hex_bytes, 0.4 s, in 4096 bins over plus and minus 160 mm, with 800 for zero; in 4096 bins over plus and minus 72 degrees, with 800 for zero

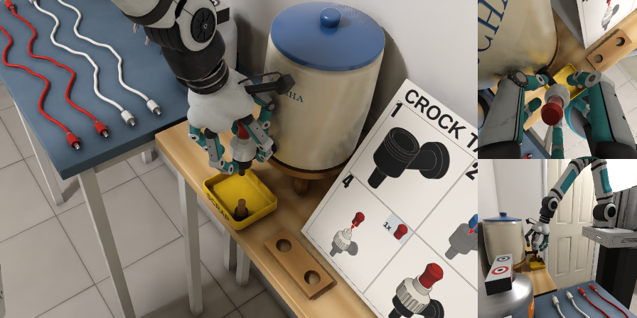R 22 570 544, 33 94 8, -81 32 -49, 60, tips 0 -38 147, 37 -12 147, 22 31 147, -22 31 147, -36 -12 146. Camera 701, 2 74 67, 100 -3 0

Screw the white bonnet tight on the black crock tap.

8008008007DC7F0810BBD80088080077A8277FF7B27978018507868018778277FF
